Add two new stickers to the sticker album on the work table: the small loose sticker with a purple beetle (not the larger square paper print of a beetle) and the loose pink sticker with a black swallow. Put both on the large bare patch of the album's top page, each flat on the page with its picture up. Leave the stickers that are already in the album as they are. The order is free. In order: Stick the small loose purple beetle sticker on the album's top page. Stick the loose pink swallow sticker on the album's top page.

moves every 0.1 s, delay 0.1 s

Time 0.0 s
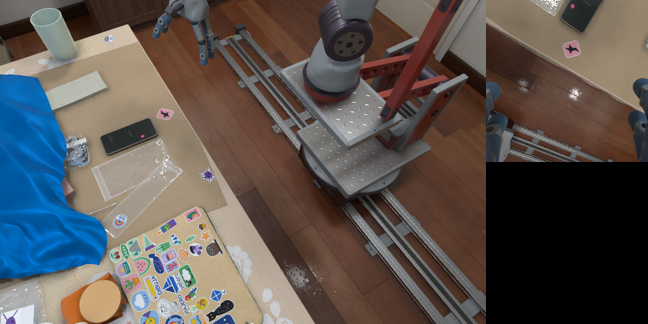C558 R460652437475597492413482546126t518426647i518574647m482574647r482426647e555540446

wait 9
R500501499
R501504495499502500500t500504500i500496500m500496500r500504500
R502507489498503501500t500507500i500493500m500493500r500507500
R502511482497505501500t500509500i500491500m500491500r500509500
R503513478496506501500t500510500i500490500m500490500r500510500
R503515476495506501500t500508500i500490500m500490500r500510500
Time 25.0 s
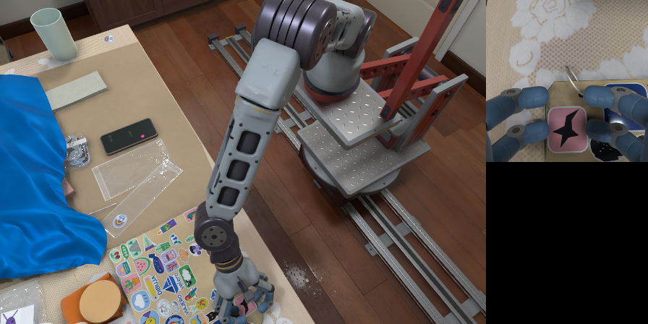C558 R506708281529582451414500448030t518477631i518522630m482525631r482475631e522589369

Rm500477487
Rr500524487
hold
Rt500496500i500505500m500481488r500520488
Rt500493500i500508500m500484489r500516489
Rt500493500i500508500m500486489r500515490
Rm500487490r500513491
Ri500502500m500488492r500513492
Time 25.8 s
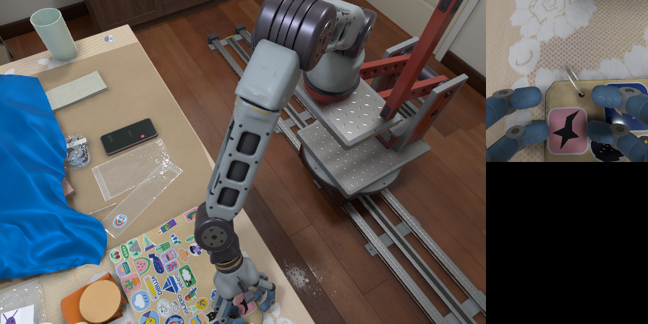C558 R506709281529582451414500448044t518470631i518530630m482525629r482475629e521589369

Rr500512492
Rm500489495r500511494
Rm500490496r500510495
R500499500m500491496r500509495
Rm500492497r500508496
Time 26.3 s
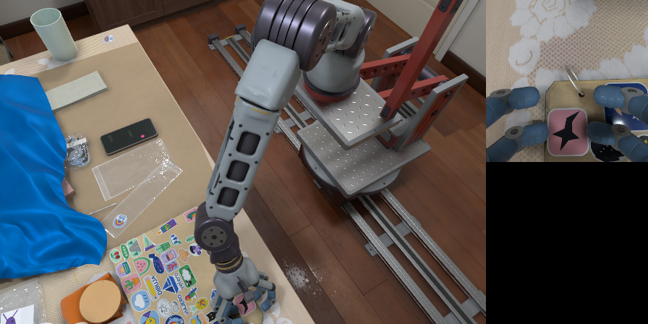C558 R506709281529582451414500448046t518469631i518531630m482526628r482475628e521589369

Rm500493498r500507497
Rm500494499r500506498
Rm500495499r500505499
Rm500496499r500504499
Rm500497500r500503500
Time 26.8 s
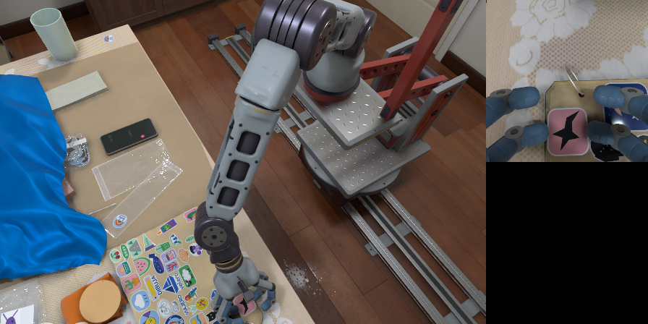C558 R506708281529582451414500448046t518469631i518531630m482526628r482475628e521589369

Rm500498500r500502500
Rm500499500r500501500
Rm500500501r500500501
Rm500501501r500498501
Rm500503501r500497501
Rm500504501r500495501
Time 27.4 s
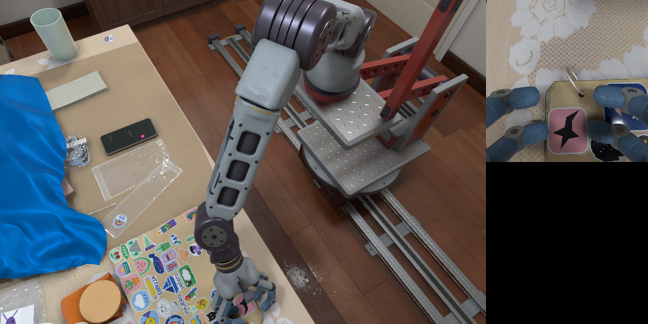C558 R506708281529582451414500448046t518469631i518531630m482526630r482474629e521589369

Rm500504501r500496501
hold
Rm500502500
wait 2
R500497500
R500493500
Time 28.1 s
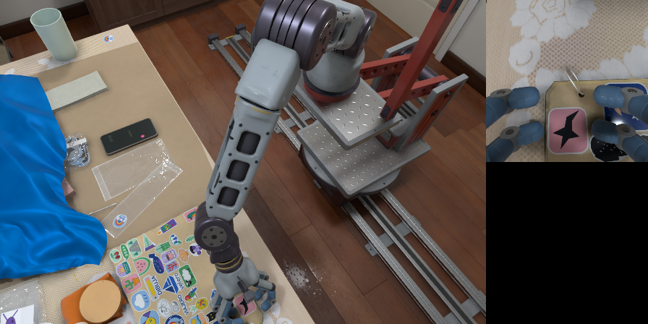C558 R506708281529582451414500448046t518469631i518531630m482531631r482470630e521589369

R500488500
R500483500
R500475500
R500466500
R500457501
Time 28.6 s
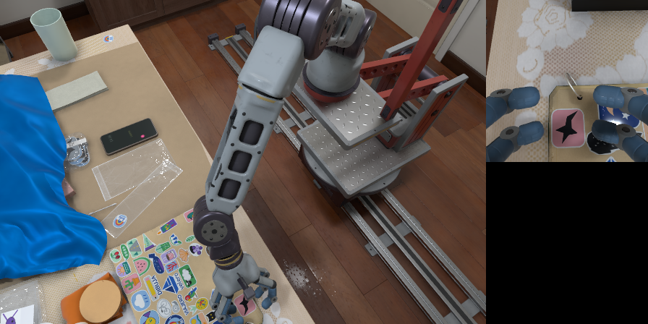C558 R506700281529582451414500448046t518469631i518531630m482531631r482470630e523584372

R500452501
R500453500
R500459500
R500469500
R500479500
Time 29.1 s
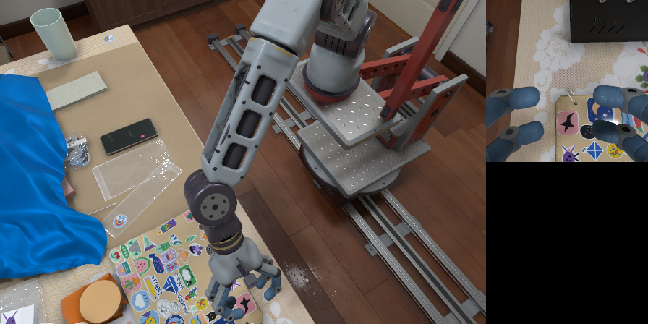C558 R506677281529582451414499448046t518469631i518531630m482531631r482470630e528572380

R500490500
hold
hold
hold
hold
